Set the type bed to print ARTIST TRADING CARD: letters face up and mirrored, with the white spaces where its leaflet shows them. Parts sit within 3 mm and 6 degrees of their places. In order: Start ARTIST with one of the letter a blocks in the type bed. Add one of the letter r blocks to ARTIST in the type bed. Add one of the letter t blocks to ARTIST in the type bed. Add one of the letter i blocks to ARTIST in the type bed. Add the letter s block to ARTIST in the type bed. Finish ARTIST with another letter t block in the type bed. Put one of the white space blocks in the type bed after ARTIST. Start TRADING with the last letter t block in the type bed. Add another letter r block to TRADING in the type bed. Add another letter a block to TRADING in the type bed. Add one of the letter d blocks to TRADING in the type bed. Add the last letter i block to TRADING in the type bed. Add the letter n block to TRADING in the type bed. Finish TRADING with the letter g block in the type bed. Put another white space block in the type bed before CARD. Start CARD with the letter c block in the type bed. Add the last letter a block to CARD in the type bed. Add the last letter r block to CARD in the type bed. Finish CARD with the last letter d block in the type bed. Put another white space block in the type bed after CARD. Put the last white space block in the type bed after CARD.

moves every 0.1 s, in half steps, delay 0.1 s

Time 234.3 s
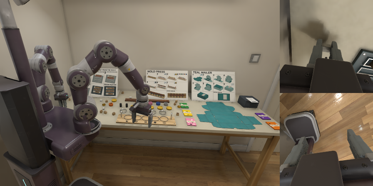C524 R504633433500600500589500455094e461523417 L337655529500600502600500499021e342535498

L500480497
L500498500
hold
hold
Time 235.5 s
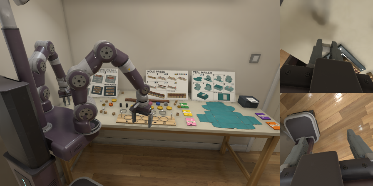C524 R504633433500600500589500455094e461523417 L352651525499600501576500565021e352530494

L569502477500408497500
L563510479500414497500
L554518482500426497500
L537516487500448497500
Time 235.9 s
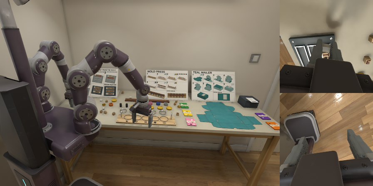C524 R504633433500600500589500455094e461523417 L366653520500600501521499598021e360531493

L520508492500470500500
L509504495500486500500
hold
hold
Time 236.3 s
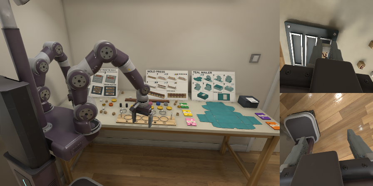C524 R504633433500600500589500455094e461523417 L369654519500600501507499600021e362532493

hold
L500508500
L500518500
L500518500
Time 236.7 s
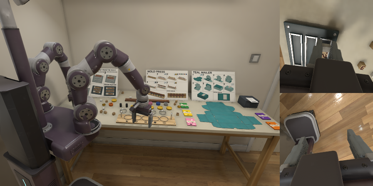C524 R504633433500600500589500455094e461523417 L369657519500600500507500600021e363534495

L501512499
L503508497
L503504497
L501506499
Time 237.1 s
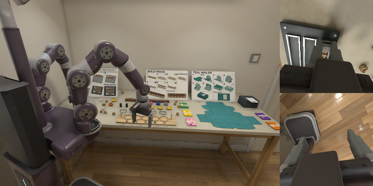C524 R504633433500600500589500455094e461523417 L370659519500600501507499600021e364536496

L499508499
L499508499
L499508499
hold
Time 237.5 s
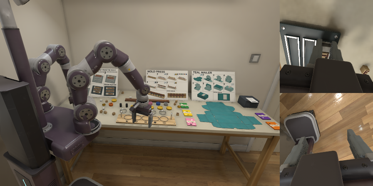C524 R504633433500600500589500455094e461523417 L370661519500600500507500600021e364537498

L497500500
hold
hold
L499498499500498500514
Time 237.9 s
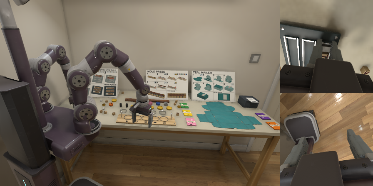C524 R504633433500600500589500455094e461523417 L370661519500600501507499600021e364537498

L499498499500498500504
L500494500
L500476500
L497458500
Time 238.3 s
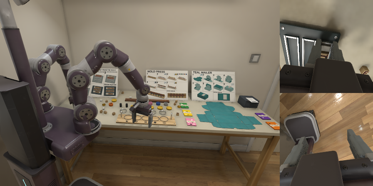C524 R504633433500600500589500455094e461523417 L370659520500600501506499600025e364536496

L490460510500498500500
L479474525500494500500
L461488552500488500500
L445496576500482500510
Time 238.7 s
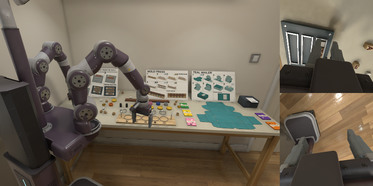C524 R504633433500600500589500455094e461523417 L365653526500600501502499600025e360533495

L436500593500476500500
L430500598500474500500
L427500601501474501500
L426500602501476501500
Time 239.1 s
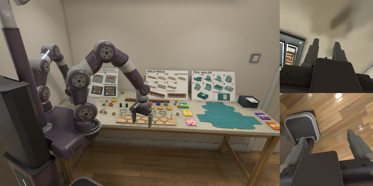C524 R504633433500600500589500455094e461523417 L350653547501600500483500598035e350539506

L424498604501476501500
L429500600503474503500
L435510591503476503500
L442518579501480501500
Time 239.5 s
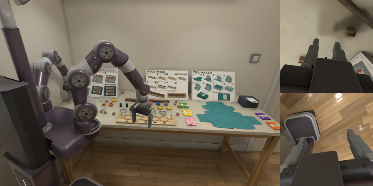C524 R504633433500600500589500455094e461523417 L335654569500600500465500594035e342552516

L460518554503486500500
L478514532504492502500
L490506515
hold
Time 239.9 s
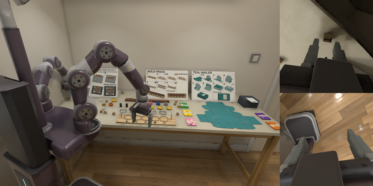C524 R504633433500600500589500455094e461523417 L329657578500600500458500591035e339561521

hold
hold
L501514499
L501528499500502500500
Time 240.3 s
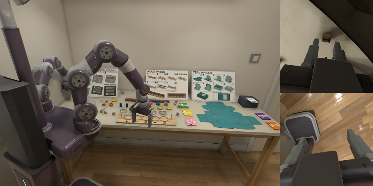C524 R504633433500600500589500455094e461523417 L329658578499600501458499591035e339561521

L500526500
L499518499
L500510497
L500504497
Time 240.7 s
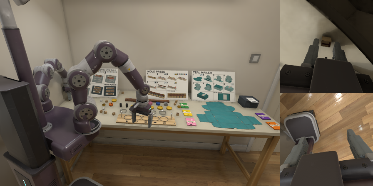C524 R504633433500600500589500455094e461523417 L329663578499600501459499591035e339565522

hold
hold
L501500499500500500483
hold
hold
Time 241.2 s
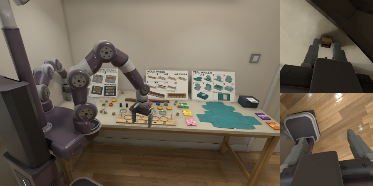C524 R504633433500600500589500455094e461523417 L329663578499600500459499591022e339565522

L499496499500500500495
L499490499
L500454497
L500422497
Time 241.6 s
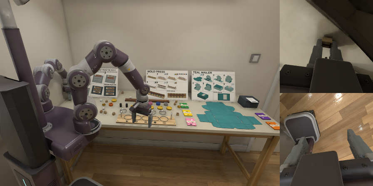C524 R504633433500600500589500455094e461523417 L329662578499600500459500591021e339562521

L500440497
L500478497
hold
hold
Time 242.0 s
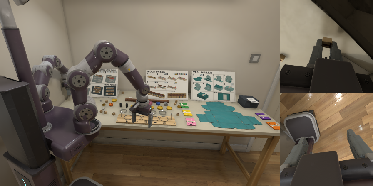C524 R504633433500600500589500455094e461523417 L329652578499600500459499591021e339558520

L510488488500502500500
L524480472501506499500
L544484451500510500500
L565492431500512500500
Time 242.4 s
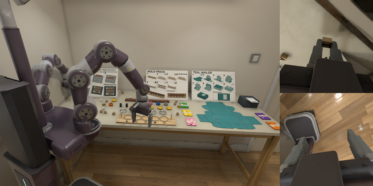C524 R504633433500600500589500455094e461523417 L332650574500600501462499592021e342551516

L578496419500516500500
L582498412497518500500
L584498408497518500500
L585498407499518499500
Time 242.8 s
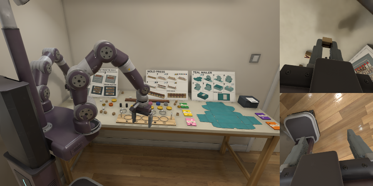C524 R504633433500600500589500455094e461523417 L350650557499600502474498596021e352540507

L587498408499518499500
L587498408497518497500
L585498409497518497500
L585500409499518499500
